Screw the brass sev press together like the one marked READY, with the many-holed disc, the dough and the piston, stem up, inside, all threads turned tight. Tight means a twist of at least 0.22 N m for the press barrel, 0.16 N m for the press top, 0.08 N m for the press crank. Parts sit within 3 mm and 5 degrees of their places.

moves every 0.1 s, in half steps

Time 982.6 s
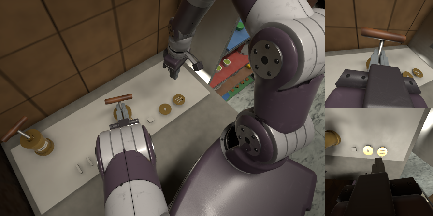C563 R518661366500600500558500582000e531542336 L470664335473518594596500528009e488585271

hold
hold
R498474497500498500500 L501504497499500498540
R492448491500494500500 L501502497499500498540
R469440472500478500500 L501502497498500501540
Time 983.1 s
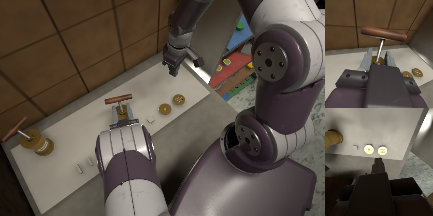C563 R517655365500600500555500583000e532538333 L470665335473519594596500528049e488586271

R447446448500458500500 L501496497501500502540
R429454431500442500500 L500502496500500500538
R419460423500434500500 L501512497
R413464422498430501500 L500524500
R413464422498430501500 L501536502
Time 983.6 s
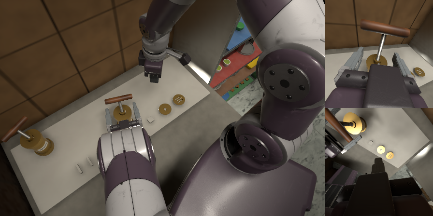C563 R497644348500600501504499600000e525530319 L470668335473519594596500528087e488588271

R411464421498430501500 L501538502
R412464420498430501500 L500536500
R412464420498430501500 L501526497
R418470422498434501500 L501516497500500500470
R431488435498446501500 L502506499
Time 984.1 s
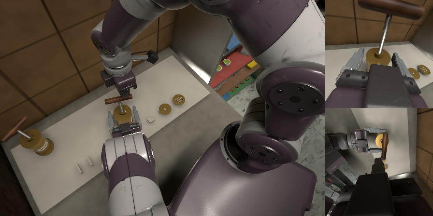C563 R475636329500600501447499585000e517527306 L470676336473519594596500528068e488597271

R450510451498460501500
R470528471497478502500
R487536487
R498526497498498501500
hold
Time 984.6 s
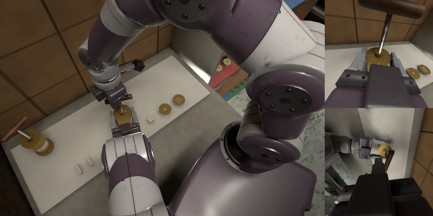C563 R470642324500600500436500577000e511531305 L470676336473519594596500528068e489597271

hold
R502498496
R501502497
R501518497
R502536499
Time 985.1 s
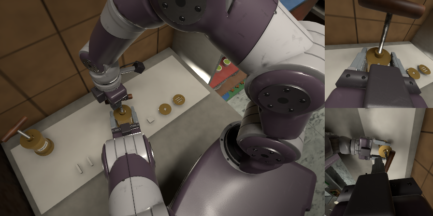C563 R470645324500600500436500576000e510532305 L470676336473519594596500528068e489597271

R502540499
R497536499
R485522502
R472510508
R463502528
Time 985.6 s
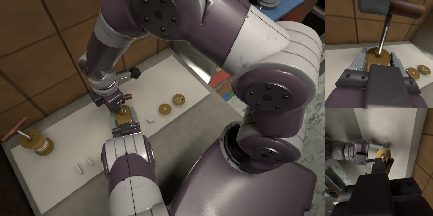C563 R466652325500600500436500576000e505538307 L470676336473519594596500528068e489597271

R463500547
R480500562
R505500565
R534498554
R554498537
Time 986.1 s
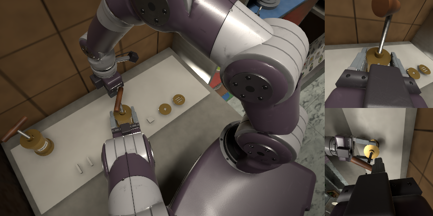C563 R466652340500600499436501577000e504542315 L470676336473519594596500528068e489597271

R566500511
R569500485
R556500458
R536498440
R504498431
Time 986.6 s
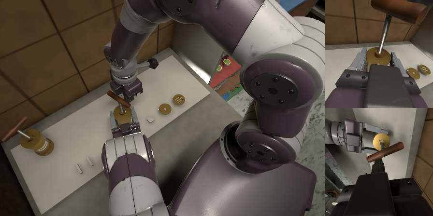C563 R479652333500600500436500577000e511536313 L470676336473519594596500528068e488597271

R480498434
R455498450
R439500470
R433500499
R442500524
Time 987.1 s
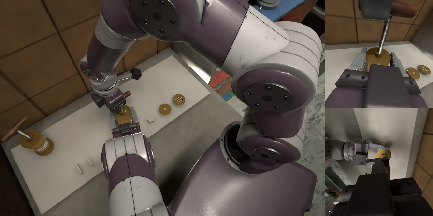C563 R466653326501600500436500577000e504539308 L470676336473519594596500528068e489597271

R460498549
R483498563
R511498564
R535498556
R556498536
